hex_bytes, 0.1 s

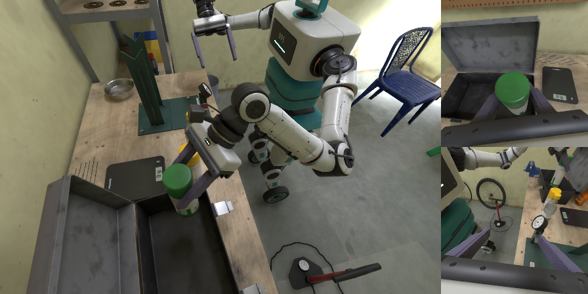R -4 434 773, 28 67 -69, -95 7 -31, 128. L -100 424 193, -60 71 -35, -51 0 86, 65. Camera 673, 1 80 60, 100 -1 0

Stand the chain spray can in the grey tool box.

8008008008008008000007A080285F80080080097F
